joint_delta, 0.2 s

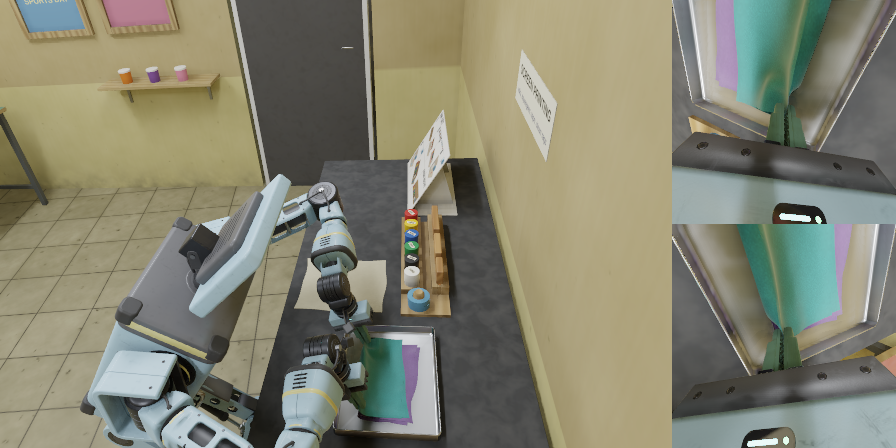R joints 120 32 -87 119 68 -91 -4, 497 -99 46, 35 0 -94, 94 0 35, 3. L joints 140 32 -108 120 -104 75 1, 497 108 47, 35 0 -94, -94 0 -35, 3. Torso joints 309. Base. Camera 617 -815 1112, -15 80 -58, 99 12 -9

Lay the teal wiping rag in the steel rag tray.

R493503489522479502521498 L496499491521475499528498 B500500500
